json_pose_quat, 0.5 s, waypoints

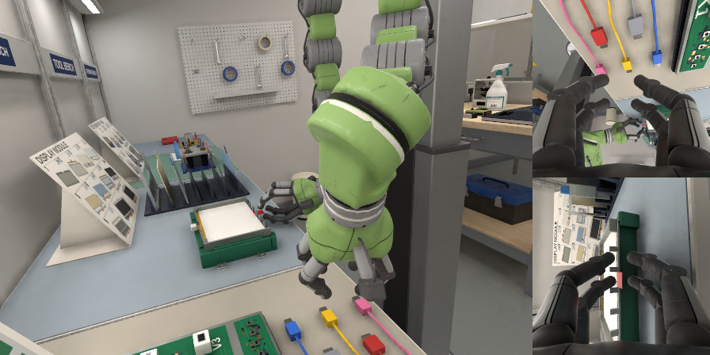R 355 33 38, 85 -44 -29, -34 -4 -94, 15, tips 18 -15 147, 18 16 147, -18 17 147, -18 -16 147. L 339 459 99, -9 -44 -90, 98 -21 0, 31, tips 18 23 146, 18 -23 146, -18 -23 146, -18 22 146. Base. Camera 494 805 371, -18 -94 -30, -97 22 -10
{"right": {"position": [0.355, 0.033, 0.038], "rotation": [0.259, -0.481, 0.643, -0.537], "gripper": 0.015, "thumb": [0.018, -0.015, 0.147], "index": [0.018, 0.016, 0.147], "middle": [-0.018, 0.017, 0.147], "ring": [-0.018, -0.016, 0.147]}, "left": {"position": [0.339, 0.459, 0.099], "rotation": [0.145, 0.757, 0.612, -0.177], "gripper": 0.031, "thumb": [0.018, 0.023, 0.146], "index": [0.018, -0.023, 0.146], "middle": [-0.018, -0.023, 0.146], "ring": [-0.018, 0.022, 0.146]}, "base": [0.000, 0.000, 0.000]}

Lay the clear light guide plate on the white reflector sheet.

{"right": {"position": [0.359, 0.001, 0.101], "rotation": [0.231, -0.521, 0.658, -0.492], "middle": [-0.018, 0.015, 0.147]}, "left": {"position": [0.339, 0.459, 0.098]}, "base": [0.000, 0.000, 0.001]}
